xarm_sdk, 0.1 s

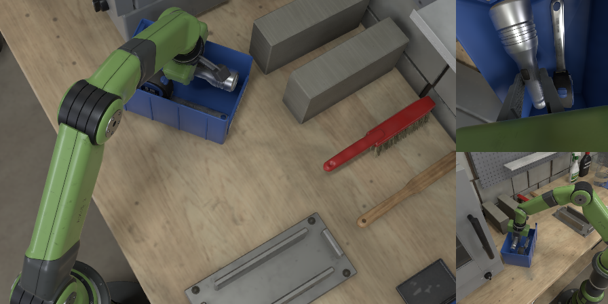R 429 283 76, 20 16 -97, -76 -60 -26, 29. Camera 116 -261 1183, 23 30 -93, 85 -52 5
arm.set_servo_cartesian([428.7, 283.1, 75.8, -164.9, 0.2, -51.6])
arm.set_gripper_position(237)

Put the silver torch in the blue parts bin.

arm.set_servo_cartesian([428.6, 283.1, 42.5, -164.9, 0.1, -51.6])
arm.set_gripper_position(2)
